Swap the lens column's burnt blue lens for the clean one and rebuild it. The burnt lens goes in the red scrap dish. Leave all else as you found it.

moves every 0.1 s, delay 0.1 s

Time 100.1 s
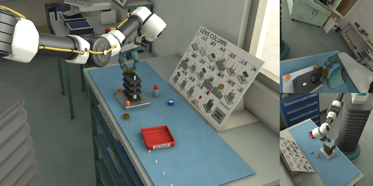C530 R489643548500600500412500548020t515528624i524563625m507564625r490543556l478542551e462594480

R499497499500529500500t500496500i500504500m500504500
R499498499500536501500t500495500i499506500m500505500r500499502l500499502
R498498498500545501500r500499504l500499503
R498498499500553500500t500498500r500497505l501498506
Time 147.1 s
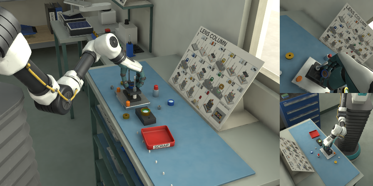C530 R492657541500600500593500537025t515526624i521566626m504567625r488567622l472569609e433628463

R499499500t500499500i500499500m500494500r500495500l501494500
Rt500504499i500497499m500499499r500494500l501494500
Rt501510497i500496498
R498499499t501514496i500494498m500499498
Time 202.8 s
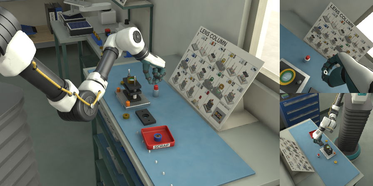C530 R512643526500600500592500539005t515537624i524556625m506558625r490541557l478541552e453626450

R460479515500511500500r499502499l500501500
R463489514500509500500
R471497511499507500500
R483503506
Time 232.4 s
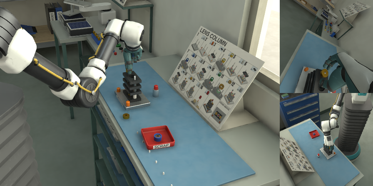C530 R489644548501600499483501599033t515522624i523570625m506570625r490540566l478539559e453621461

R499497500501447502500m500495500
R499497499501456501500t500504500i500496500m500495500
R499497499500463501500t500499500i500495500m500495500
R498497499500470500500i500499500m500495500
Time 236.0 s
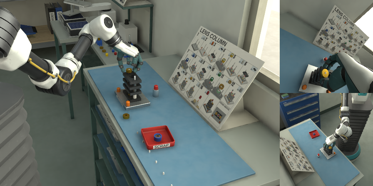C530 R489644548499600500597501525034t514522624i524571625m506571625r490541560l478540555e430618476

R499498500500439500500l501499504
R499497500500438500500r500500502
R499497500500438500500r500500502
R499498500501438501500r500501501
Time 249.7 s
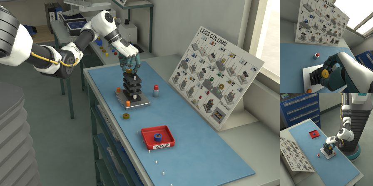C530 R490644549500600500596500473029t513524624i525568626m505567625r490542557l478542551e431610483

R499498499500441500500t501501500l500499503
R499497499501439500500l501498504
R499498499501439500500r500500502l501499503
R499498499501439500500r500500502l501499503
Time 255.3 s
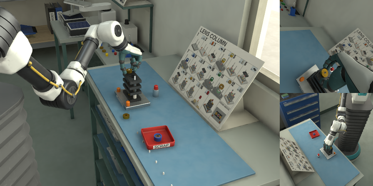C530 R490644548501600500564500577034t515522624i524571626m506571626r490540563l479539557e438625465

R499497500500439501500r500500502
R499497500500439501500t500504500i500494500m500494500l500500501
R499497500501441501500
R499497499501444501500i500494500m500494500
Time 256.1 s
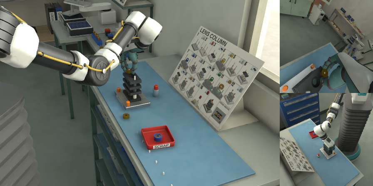C530 R490644549501600500430500572022t515527625i524564626m506563626r490540566l479539559e462605472

R498497498500482500500t501507497i499493498m500497498r500500498l500500498
R498497498500493500500t501507497i499492498r500500497l501500497
R498497497500503500500t501507498
R499497497500515500500t501508498m500497499r500500497l501501497
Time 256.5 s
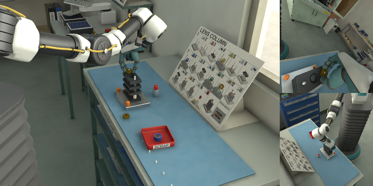C530 R490644549499600500411499546020t515528624i524564626m506562625r490540564l479539558e462593480

R499497497500525499500t501510498i499493498m500496499r500500497
R498497498500531499500t502511498i499492498m500495498l500500498
R498497498500539500500r500500497l500500498
R498497498500548500500l500500498
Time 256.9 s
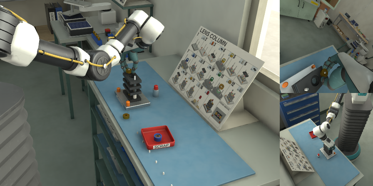C530 R490644549500600500427500568019t513528624i524563626m506562625r491540561l479540555e462605472

R498497498500555500500t504510497i498493498r500501497l500501498
R497497499500559500500l500501498
R497497499501561500500
R497497499501562500500r499501499l500501499
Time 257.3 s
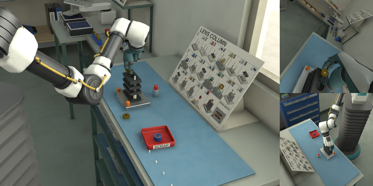C530 R490644548500600499488501599019t513529624i524564626m507562625r491541557l479541552e455620461

R497497500501562499500
R498497500500562499500
R497497500500561499500t504511498r500501499
R498497500500562499500
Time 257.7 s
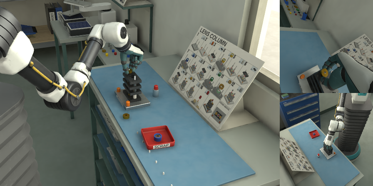C530 R490644548499600500566501575019t514528624i524563626m507562625r490542557l478541551e438625465

R498497501500562499500
R498496501500561499500
R498496501500558499500
R499496501500550498500
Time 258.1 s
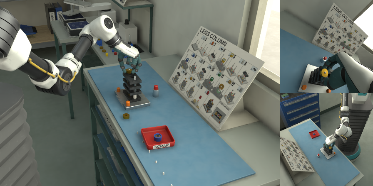C530 R489644548499600499600501502019t514528624i524563626m507562625r490542556l478542551e431616478

R499497501500542499500
R499496501501535499500
R499496500501522499500
Rt506512497r500501500
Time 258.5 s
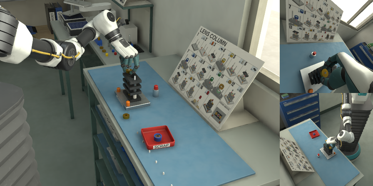C530 R489644548500600499583500445019t513528624i524563626m507562625r490542556l478542551e434600490

hold
hold
R499497501501497500500t503508498i499496499m500497499
R499497501501491500500t500502500i500499500m500499500
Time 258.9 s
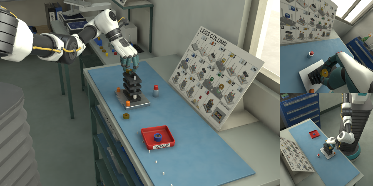C530 R489644548500600499579499439019t514528624i524563626m507562625r490543556l478542551e434597491

R499497501501478500500t499498500i500501500m500502500
R499497500501466499500t499496500i500503500m500504500
R499497500501455499500t500494500i500507500m500508500r500499501l500500501
R499498499500447500500t501495500i500507500m500507500r500498504
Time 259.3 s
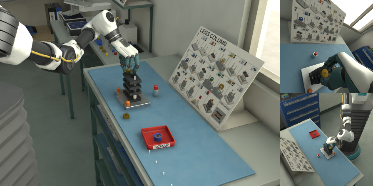C530 R490644548500600500593500462024t514526625i524565626m507565626r490543556l478542551e432607486

R499498499500441500500t501498500r500499504l501498505
R499498498501440499500m500501500r500499503l500499503
R499498498501439499500t501501500r500497504l501497504
R499499499500439500500r500498504l501498503
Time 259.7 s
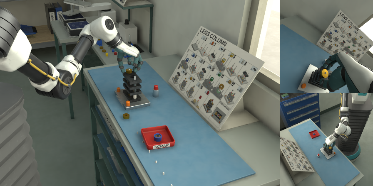C530 R489644548500600500593500537035t514522625i524571626m507572626r490542560l479540555e432622472

R499498500500439500500i500499500
R499498500501439500500r500500502
R498498500501439501500r500500502l500501501
R498498499500439501500t500502500i500497500m500498500r500501502l500501502
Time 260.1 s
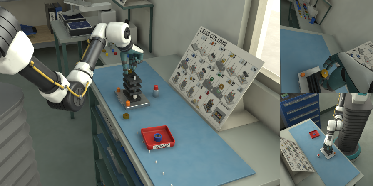C530 R490644548501600500534500594034t515522625i524571626m506571626r490539564l479538558e445625462

R499498499500440501500t500506500i500493500m500494500
R499498499500443501500
R499497499500448502500t500505500i500493500m500494500
R499497499500456502500t500502500i500493500m500494500
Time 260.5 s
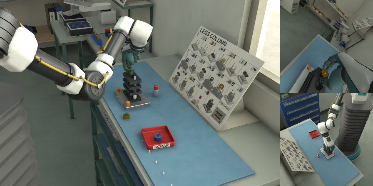C530 R490644548501600500456501590024t515527625i524565626m506566626r490540566l479539560e459614464

R499497499500463501500t500500499i499498499m500494499
R499497498500470500500t500502499i499495498m500498499
R499497498500479500500t500507498i499494498m500499499r500500499l500500499
R498497497500489500500t500512498i499491498m500497499r500500497l500500497
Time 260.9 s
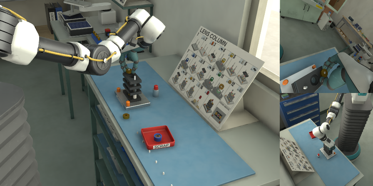C530 R490644549500600500416500554021t516526624i524564626m506562626r490540566l479539560e462598477

R498497497500499500500m500497499l501500497
R499497498500510499500t500509498r500500497
R499498498500521499500t501510498m500496498r500500497l501501497
R498498498500529500500t501511497i498491497m500495497
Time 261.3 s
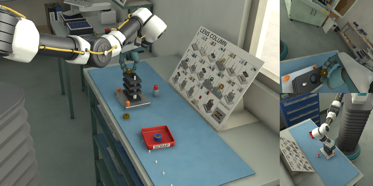C530 R490644549500600500414500550020t515528624i525563626m506563626r490540563l479539557e462596478

R498497498500535500500t502512497i498490497m499494497r500500497
R499497499500544500500t504512497r500500497l500500498
R499498499500552500500l500500498
R498497499501558500500t505511497r499501497l500500498
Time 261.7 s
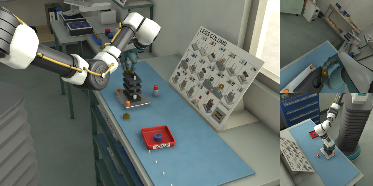C530 R490644548500600499445500583019t513529624i525563626m506563625r491540560l479540554e460611467

R498497499501559500500
R498497499501561499500
R498497500500561499500t506511497r500501499l500501499
R498497500500562499500
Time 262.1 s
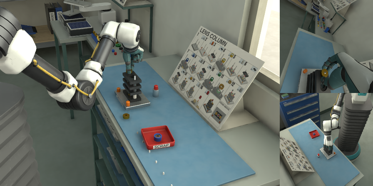C530 R490644548499600500521500598019t513529624i525563626m506563625r490541557l479540552e448624460

R498497500500562499500
R498497500500562499500t507512497r500501499l500501499
R498497500499561499500
R499497500499561499500
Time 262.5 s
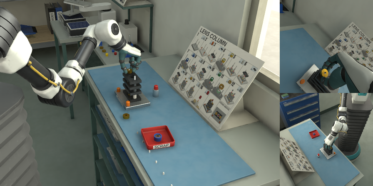C530 R490644548499600501587500549019t513528624i525562626m506563625r490542556l478541551e433623469

R498497501499561499500
R499497499499555499500
R499497499500548499500
R498498498500536500500
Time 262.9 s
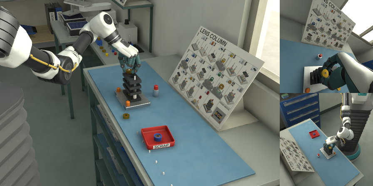C530 R490644549500600500596500471019t515529624i525560626m506564625r490542556l478542551e431609484

R497497496500523500500i498496499m500491497r500501500
Rt500504499i499499500m500496499
R496498496500499501500t497498500i500501500m500501500r500499500
R497498498500485501500t497497500i501502500m500503500r500499500
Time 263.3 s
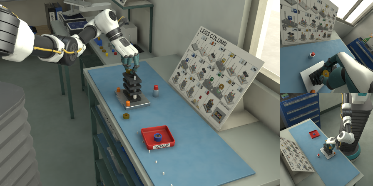C530 R490644549501600500580499440017t518529624i524559626m506564626r490543556l478542551e434598491

R497499498500470501500t497495500i500504500m500505500
R497499498500462500500t498493500i500511500m500507500r500499502l500499502
R498499498500464500500i500511499m500504500r500499504l500499503
R499498499500471499500t499498500i499508499r500499507l501498506
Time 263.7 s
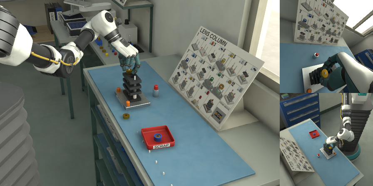C530 R489644548500600500595500469028t516524624i525565626m506569626r490542556l478542551e431609484

R500499500500484499500t500501500i499502500l500499504
Ri499499500r500499504
Rt500501500r500500502l500500502
Ri500499500r500500502
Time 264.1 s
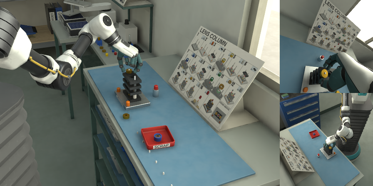C530 R490644548501600500600499495035t515522624i524572625m506571626r490540563l478540556e430615479

R498498499
R498493499r500500502l500500502
R498486499
R498479493500497500500
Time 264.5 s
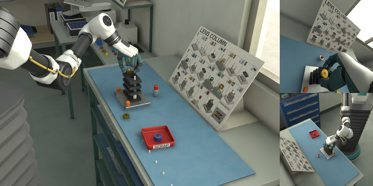C530 R490644548501600500600499495034t515522624i524571625m506571626r490540565l478540558e430615479

R498477484500493500500l501499501
R498482469500488500500
R498488455500484500500
R497498446500482500500
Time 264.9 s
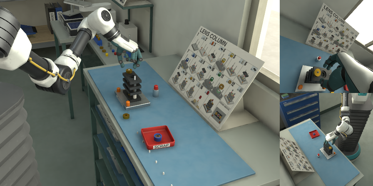C530 R489636543501600500600499503034t515522624i524571625m506571626r490540566l479539560e430619475

R497507444500482500500
R497516449500482500500
R497522454499483500500
R497529461499483500500
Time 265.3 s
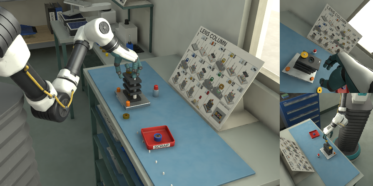C530 R488639521501600501596499528034t515522624i524571625m506571626r491540566l479539560e432632454

R498534468500484500500
R498539476500484500500
R498542483500485500500
R498537491500488500500
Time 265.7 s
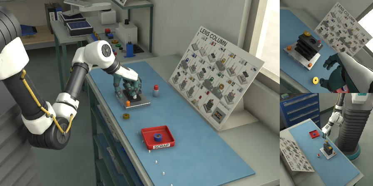C530 R488652508501600500587499549034t515522624i524571625m506571626r491540566l479539560e435639430

R499527496500492501500
R499514500500496500500
hold
R499500501
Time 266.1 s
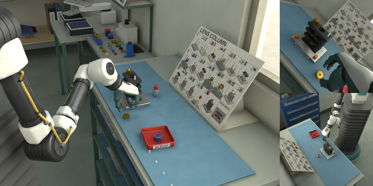C530 R488664505500600500580500560034t515522624i524571625m506571626r491540566l479539560e436639421

hold
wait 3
R499499501
hold
R499499501
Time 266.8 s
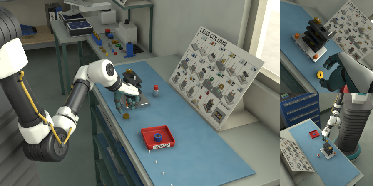C530 R488665506501600500580500560034t515522624i524571625m506571626r491540566l479539560e436639421

hold
hold
R499503500
R499508500
R499514500
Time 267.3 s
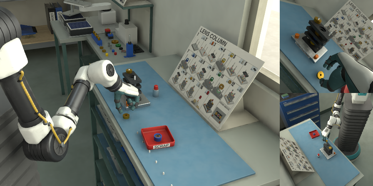C530 R488666506501600500580499560034t515522624i524571625m506571626r491540566l479539560e436639421

R499515500t500505500i500496500m500494500
R499513500
R499509500t500505500i500495500m500494499
R499504500t500504500i500495500m500494499
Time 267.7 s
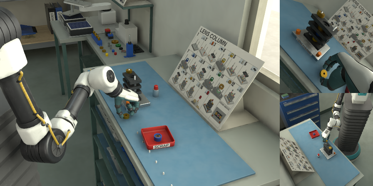C530 R488671506500600500580500560026t515526624i524568625m506566626r491540566l479539560e434640420

R499501500t500499500i500495500m500495500
Ri500495500m500501500
Rt500502500i500499500m500499500
Rt500508499m500498499r500500499l500500499
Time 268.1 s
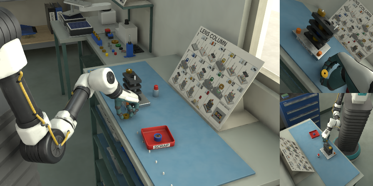C530 R488672506501600500580499560023t515526625i524563626m506563626r491540566l479539560e434640420

Rt501512498i499498499m500496499r500500497l500500497
Rt501509498
R500497500m500496498r500500497l501500497
R500493500i500496499r500500497l501501497
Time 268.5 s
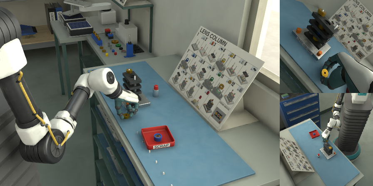C530 R488672506500600500580500560020t516528625i523564625m506563626r491540564l479539557e434640420

R499487501500496500500t500507498
R499483501500491500500r499500497l500500498
R499481501500485500500r499500497l500500498
R499481501500482501500
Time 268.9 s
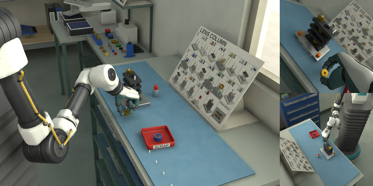C530 R488668506500600500575500566020t516528624i524564625m506563625r490540560l479539554e436639419

R499481502500480501500
R499481502500480500500t500508498r500501498l500501499
R500482502500481500500t500509498m500495499
R500481503500481500500t500508498m500496499l500501499
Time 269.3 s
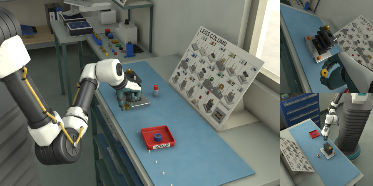C530 R488661506500600500555500584020t516528624i524564625m506563625r490540558l479540553e446636414

R500481504500480500500t500509498r500501499l500501499
R500481505501480500500t500510497i499495498m500495497
R501482506501480500500t500507498i499497499m500496498r500501499l500501499
R501482506500480501500t500509498i499496499r500501499
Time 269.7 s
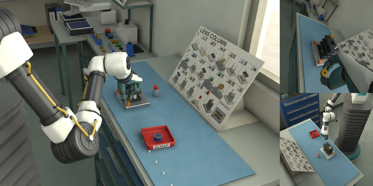C530 R488654508500600500530500595020t515528624i524563625m507563625r490541557l478541551e458630411

R501482507500480501500t500510498m499495499
R501483508500480500500t500511497r500501499
R501484509500481500500i499495498m500494498
R501485509500481500500
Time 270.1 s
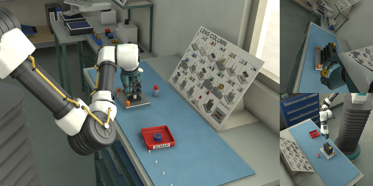C530 R489648510500600500503500600020t515529624i524564625m506563626r490542556l478542551e469622412

R502485510500480500500t500509498
R502485511500480500500t500508498i499496499m500495498
R503486512500480500500t500507498i499497499m500496498
R503487512500481500500t501509498
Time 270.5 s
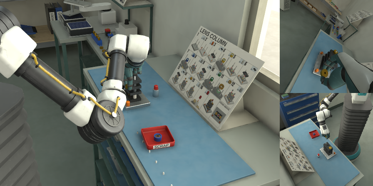C530 R490643514500600500476500597020t515528624i524564625m507563625r490543556l478542551e475618418

R502488513500481501500t501508498
R502488514500481500500t501509498i500496499
R502489514500480500500t500508498
R503491514500480500500
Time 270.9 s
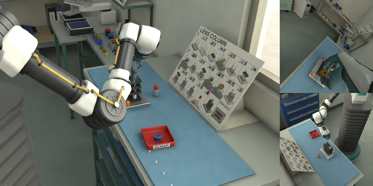C530 R492639520500600500451500587020t516528624i524564625m507563625r490543556l478542551e475616430

R503492515500480500500t500509498
R503493516500480500500t500508498
R503493516500481500500
R503495515500481500500
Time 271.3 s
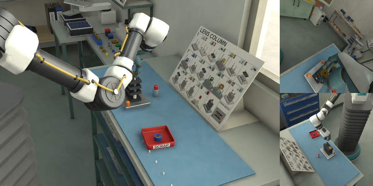C530 R494636526500600500429500570020t515528624i524563625m507563625r490543556l478542551e474613445

R503497515500481499500
R503499515500480499500
R502501512500483500500t500509498m499495499
R500504507500489500500t501511497m499495498
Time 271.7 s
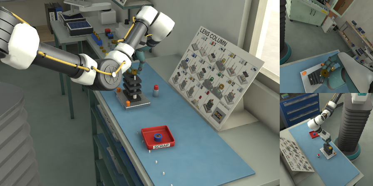C530 R496636532500600500413500549020t515528624i524563625m507563625r490543556l478542551e471606462

R499505502500495499500t501509498
Rt500507498i499497499m500496498
hold
Rr499500500
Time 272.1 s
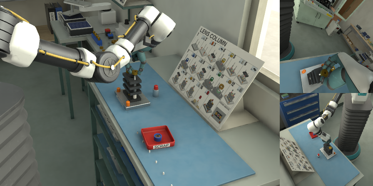C530 R496638533500600500410500543020t516528624i524564625m506563625r490543556l478542551e469602467

hold
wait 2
R498498498
hold
hold
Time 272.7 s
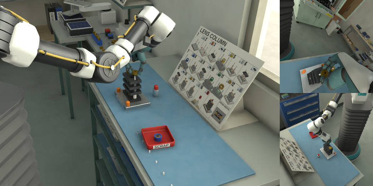C530 R496638533500600500410500543020t515528624i524564625m506563625r489542556l478542551e469602467

hold
R498498499
R498499498
R498501498
R498502499
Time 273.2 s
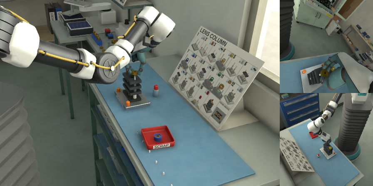C530 R496639533500600500410500543020t515528624i524564625m506563625r489542556l478542551e469603466

R498503499
R498503499
hold
hold
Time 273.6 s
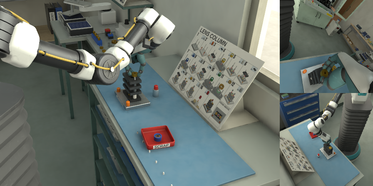C530 R496640533500600500410500543020t515528624i524564625m506563625r489542556l478542551e469603466

hold
R499501500
R499505500
R499505500
